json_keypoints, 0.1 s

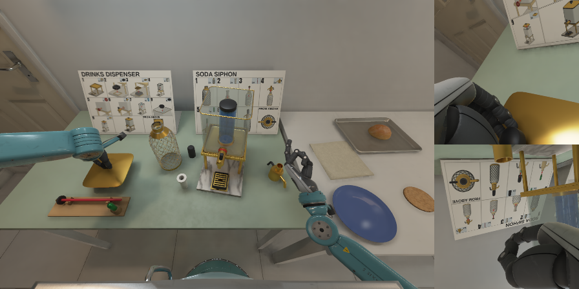R 450 -278 990, 72 -43 55, 65 71 -28, 0, tips 33 78 94, 29 110 121, 5 40 64. L 480 425 853, 0 0 -100, -50 -87 1, 24, tips 15 -26 124, 21 -65 126, 4 -65 125. Base. Head 0 50. Camera 141 0 1370, 64 0 -77, 0 -100 0
{"right": {"points": [363.6, -226.0, 924.6, 443.1, -285.3, 992.9, 456.0, -271.0, 987.3], "thumb": [32.9, 78.2, 94.2], "index": [28.6, 109.7, 121.2], "middle": [5.1, 39.8, 64.0]}, "left": {"points": [480.3, 425.1, 972.6, 468.8, 405.5, 852.7, 490.7, 443.6, 852.4], "thumb": [15.0, -25.7, 124.4], "index": [21.3, -64.6, 125.8], "middle": [3.6, -64.8, 125.4]}, "base": [0.0, 0.0, 0.000], "head": [0.000, 0.874]}

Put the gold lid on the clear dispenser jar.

{"right": {"points": [363.5, -226.0, 924.7, 443.0, -285.3, 993.0, 455.9, -271.1, 987.4], "thumb": [32.9, 78.1, 94.1], "index": [28.9, 109.9, 121.0], "middle": [5.0, 39.9, 63.9]}, "left": {"points": [480.7, 425.0, 979.4, 472.6, 411.8, 859.6, 487.2, 437.1, 859.3], "thumb": [16.4, -44.0, 119.4], "index": [20.5, -52.3, 121.9], "middle": [4.0, -59.2, 123.4]}, "base": [0.0, 0.1, 0.000]}
